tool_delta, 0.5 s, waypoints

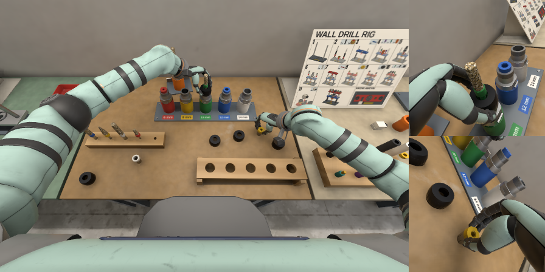R 226 558 338, 0 100 0, -50 0 87, 17, tips 13 24 105, 19 53 105, 5 55 105. L 2 468 471, 39 88 -25, -53 -1 -85, 41, tips 14 -8 104, 21 -62 106, 6 -63 106. Base. Head 0 56. Camera 1395, 0 87 48, 100 0 0

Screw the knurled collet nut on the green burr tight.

R501500499500500500485t501517495i500493498m500492496 L500503501548501408516t499504500i499488499m500489499 B500500500
